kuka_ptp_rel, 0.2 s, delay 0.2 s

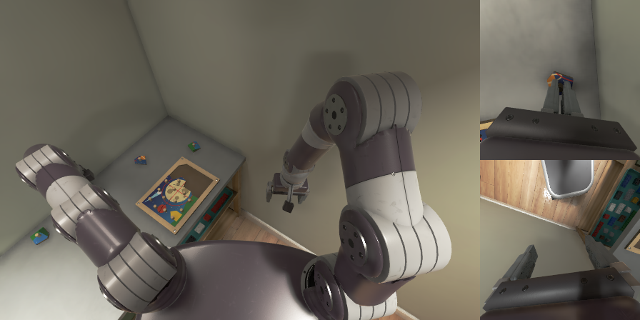R joints -14 15 30 121 0 13 14, 328 -123 923, 0 0 -100, 0 100 0, 94. L joints 54 85 -9 58 0 45 -111, 376 625 786, 0 0 -100, 83 56 0, 11. Torso joints 738. Base. Camera 13 7 1602, 56 3 -83, 6 -100 0

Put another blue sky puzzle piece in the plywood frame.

R: PTP_REL {A1 0.05, A2 0.01, A3 0.01, A4 0.00, A5 0.03, A6 -0.01, A7 -0.08}
L: PTP_REL {A1 -1.00, A2 -4.45, A3 0.89, A4 4.92, A5 -0.28, A6 -1.58, A7 4.20}
L: GRIP(0.0)
